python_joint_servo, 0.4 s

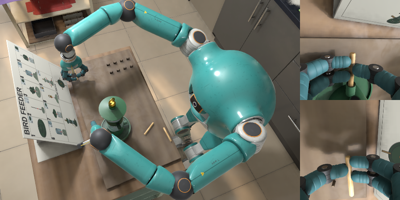R joints 128 69 -101 67 112 -86 22, 621 -328 42, 0 1 -100, 100 1 0, 2, tips 0 -11 130, 12 7 131, -12 8 130. L joints 112 41 -63 71 -80 79 -31, 608 -26 37, 4 -43 -90, 6 -90 43, 1, tips 0 12 130, 12 -7 131, -12 -7 131. Torso joints 381. Base. Camera 597 357 1019, -23 -41 -88, -93 37 7
right.servo_j([2.240, 1.203, -1.758, 1.171, 1.961, -1.505, 0.382])
right.gripper.move(0.002)
right.move_thumb(0.000, -0.011, 0.130)
right.move_index(0.012, 0.007, 0.131)
right.move_middle(-0.012, 0.008, 0.130)
left.servo_j([1.957, 0.710, -1.093, 1.237, -1.391, 1.371, -0.548])
left.gripper.move(0.001)
left.move_thumb(0.000, 0.012, 0.130)
left.move_index(0.012, -0.007, 0.131)
left.move_middle(-0.012, -0.007, 0.131)
torso.move(0.381)
base.move(0.000, 0.000, 0.000)

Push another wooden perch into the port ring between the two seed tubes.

right.servo_j([2.256, 1.200, -1.749, 1.154, 1.962, -1.534, 0.377])
right.gripper.move(0.000)
right.move_thumb(0.000, -0.004, 0.126)
right.move_index(0.012, 0.001, 0.128)
right.move_middle(-0.012, 0.003, 0.128)
left.servo_j([1.957, 0.712, -1.093, 1.243, -1.390, 1.371, -0.547])
left.move_thumb(0.000, 0.004, 0.124)
left.move_index(0.012, -0.002, 0.128)
left.move_middle(-0.012, 0.001, 0.127)
